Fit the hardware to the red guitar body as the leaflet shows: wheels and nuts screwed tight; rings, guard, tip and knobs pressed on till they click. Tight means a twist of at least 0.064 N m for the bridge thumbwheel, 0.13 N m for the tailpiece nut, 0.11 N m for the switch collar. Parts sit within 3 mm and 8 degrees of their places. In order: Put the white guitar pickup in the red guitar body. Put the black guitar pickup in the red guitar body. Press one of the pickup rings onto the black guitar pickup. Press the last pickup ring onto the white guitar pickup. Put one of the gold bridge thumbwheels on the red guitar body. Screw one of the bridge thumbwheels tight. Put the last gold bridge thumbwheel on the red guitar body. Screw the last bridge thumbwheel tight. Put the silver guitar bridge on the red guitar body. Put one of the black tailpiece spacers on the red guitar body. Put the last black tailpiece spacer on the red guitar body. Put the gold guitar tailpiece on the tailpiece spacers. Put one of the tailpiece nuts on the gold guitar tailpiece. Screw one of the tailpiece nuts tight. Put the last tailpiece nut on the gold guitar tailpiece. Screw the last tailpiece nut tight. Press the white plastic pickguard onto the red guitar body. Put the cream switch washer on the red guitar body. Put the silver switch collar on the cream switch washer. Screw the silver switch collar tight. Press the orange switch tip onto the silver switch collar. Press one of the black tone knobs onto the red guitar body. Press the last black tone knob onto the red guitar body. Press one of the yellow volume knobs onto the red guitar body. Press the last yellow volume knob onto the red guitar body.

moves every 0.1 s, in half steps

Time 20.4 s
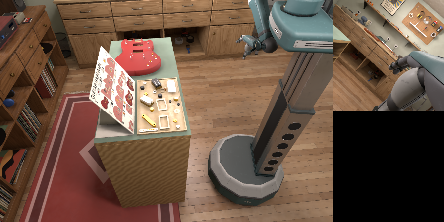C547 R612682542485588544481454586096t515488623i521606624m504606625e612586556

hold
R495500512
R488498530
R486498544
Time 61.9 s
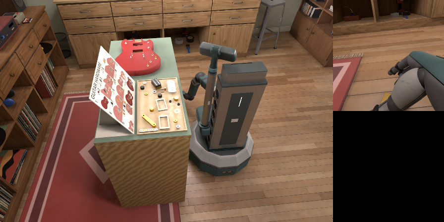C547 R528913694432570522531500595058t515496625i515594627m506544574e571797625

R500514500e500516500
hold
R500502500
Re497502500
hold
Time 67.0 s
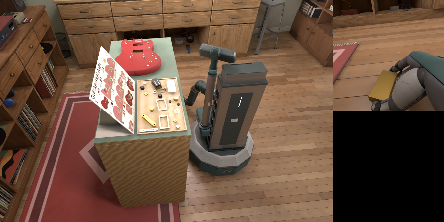C547 R528932694432570522531500595044t515511625i516596627m506544564e572817623

hold
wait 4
R500488500
R500472500
R499462501501500501500
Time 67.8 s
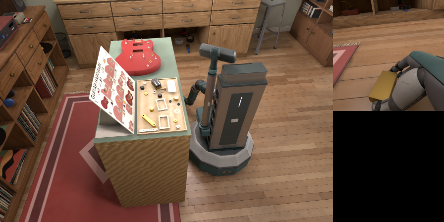C547 R528930694432570522531500595044t514511625i515596627m506545563e572814623

R500462500
R500466500
R500472500
R499484499
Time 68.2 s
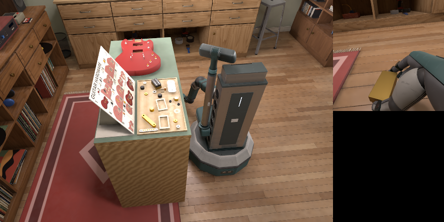C547 R528923695432569523531500595044t514511625i515596627m506545563e572807624

hold
hold
hold
R500498500t503513499i500494501
R500494500
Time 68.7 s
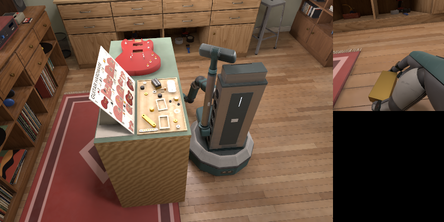C547 R528922694432569523531500595044t515511625i515596627m506545563e572807624

R500486500e500486500
R500478500e500480500
R500472500t500513499e500472500
R500468500e500468500
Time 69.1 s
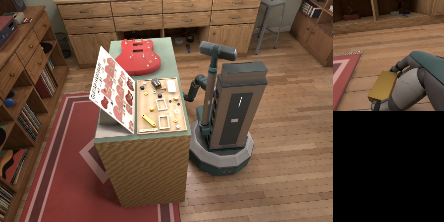C547 R528917694431569523531500595045t516511625i515596627m506545563e571803624

R500460500e500460500
R500452500e500454500
R500448500e500448500
R500444500e500444500
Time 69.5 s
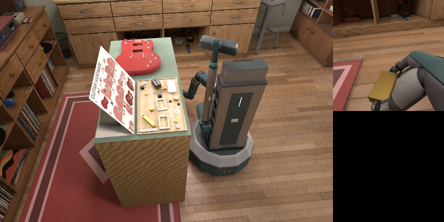C547 R528907694431569523531500595045t515511625i515596627m506545563e571793624

R500444500e500444500
R500448500e500448500
R500450500e500450500
R500452500e500452500
